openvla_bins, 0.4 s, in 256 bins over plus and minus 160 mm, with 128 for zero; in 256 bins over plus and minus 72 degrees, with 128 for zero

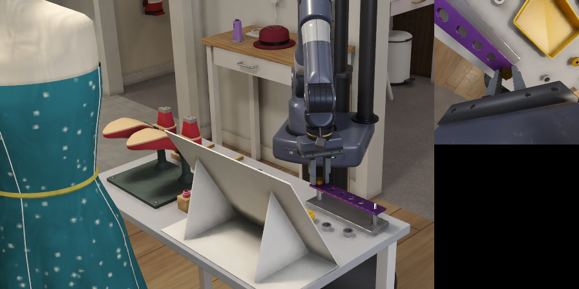R 268 90 1744, 6 91 40, -98 13 -14, 24. Camera 1663, -6 -92 -40

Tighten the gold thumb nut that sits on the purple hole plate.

128 128 128 128 128 128 91
